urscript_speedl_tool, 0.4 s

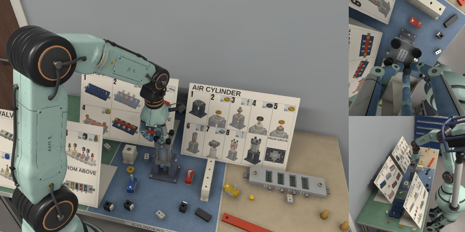R -63 761 736, 0 100 -1, -31 -1 -95, 16, tips 0 -16 146, 14 9 147, -15 7 147. Base. Camera 979, 0 67 74, 100 0 0

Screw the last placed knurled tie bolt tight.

speedl(in_tool([0.001, 0.001, -0.001, 0.01, -0.01, -2.00]), a=5)
rq_move(224)
set_thumb([0.000, 0.004, 0.000])
set_index([0.000, 0.000, 0.000])
set_middle([0.000, 0.000, 0.000])
set_base([0.000, 0.000, 0.000])
